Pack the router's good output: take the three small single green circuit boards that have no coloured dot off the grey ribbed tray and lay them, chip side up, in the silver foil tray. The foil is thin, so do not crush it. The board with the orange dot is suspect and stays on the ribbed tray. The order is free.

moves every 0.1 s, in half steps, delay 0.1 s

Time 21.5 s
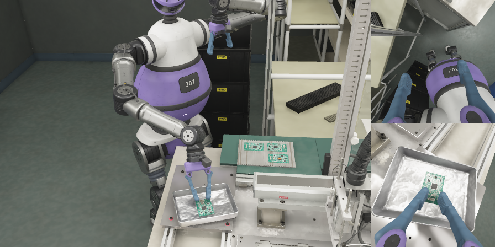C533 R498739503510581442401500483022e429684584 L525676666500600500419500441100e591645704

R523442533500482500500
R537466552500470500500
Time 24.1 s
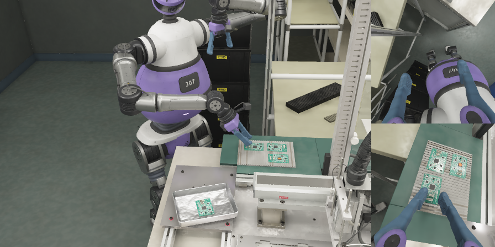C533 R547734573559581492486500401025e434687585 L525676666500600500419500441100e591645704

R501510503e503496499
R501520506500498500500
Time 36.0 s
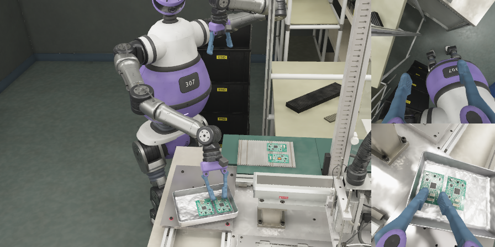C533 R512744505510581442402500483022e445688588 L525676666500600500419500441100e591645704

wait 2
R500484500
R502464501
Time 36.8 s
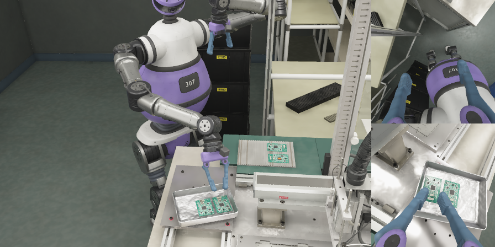C533 R514732507511581442402500481022e443683587 L525676666500600500419500441100e591645704

R564486556500466500500e498490499
R567494558500464500503e504492501
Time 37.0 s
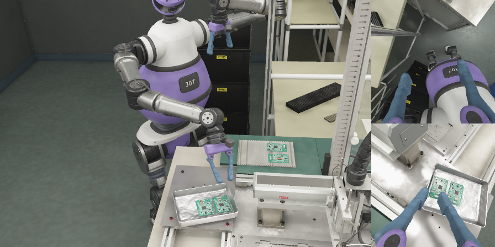C533 R522728514519581444405500468022e443681586 L525676666500600500419500441100e591645704

R566498560500462500500
R567500561503462499500
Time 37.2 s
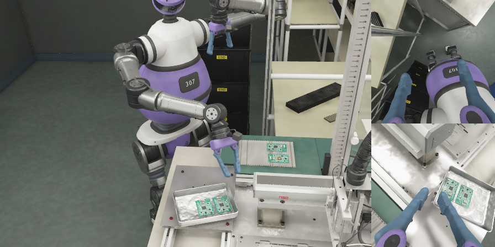C533 R529727520526581447411499455022e443681587 L525676666500600500419500441100e591645704

R566502560503462499500
R567502561500462500500
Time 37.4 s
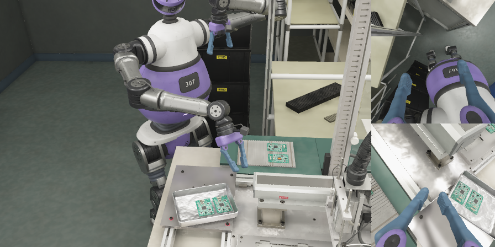C533 R536727527534581452418500442022e445681587 L525676666500600500419500441100e591645704

R566500560500464500500
R566500560500464500500
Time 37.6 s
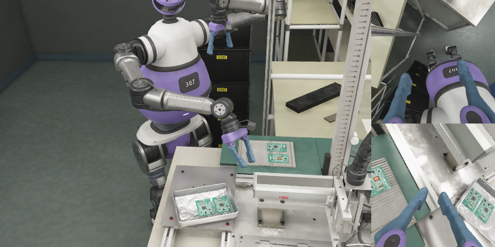C533 R544728534540581457428500431025e448682588 L525676666500600500419500441100e591645704

R566500560501464498500
R566500560501462498500
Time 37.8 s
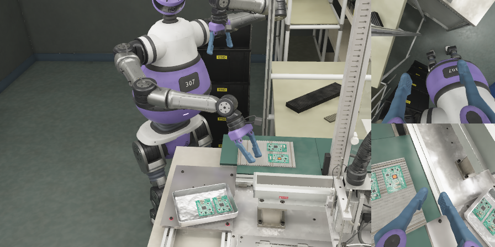C533 R549727539544581462435500424025e450682589 L525676666500600500419500441100e591645704

R566500560500462500500
R566500563500464500500
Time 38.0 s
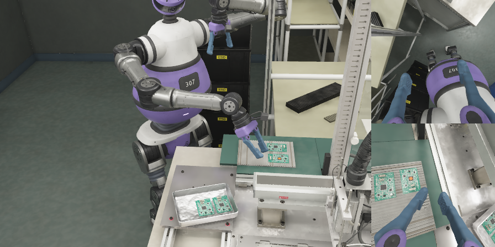C533 R558727547551581471450500413025e457683592 L525676666500600500419500441100e591645704

R565500561500464500500
R563500560500464500500
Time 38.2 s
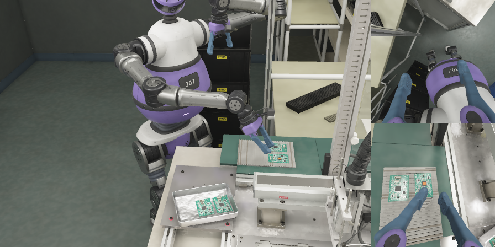C533 R564727552553581476459500409025e459684593 L525676666500600500419500441100e591645704

R564502559500468500500
R561506556500474500500
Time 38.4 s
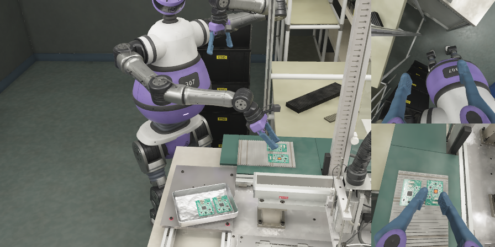C533 R571728559556581484472500404025e465684597 L525676666500600500419500441100e591645704

R549514546498486499500
R536522532
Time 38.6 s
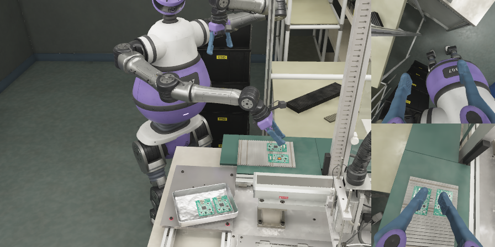C533 R578728565557581490482500402025e473684603 L525676666500600500419500441100e591645704

R519526518
R507522507
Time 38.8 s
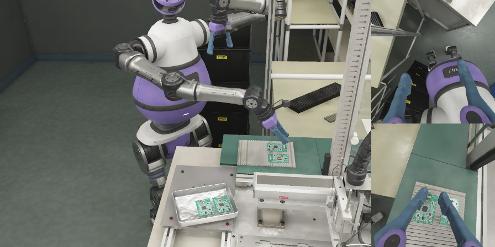C533 R583731570558581490484500401025e477686607 L525676666500600500419500441100e591645704

R503514499
hold
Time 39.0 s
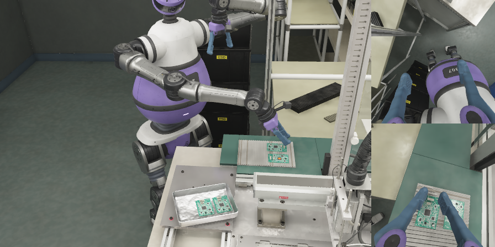C533 R583734570558581490484500401025e478686608 L525676666500600500419500441100e591645704

hold
hold
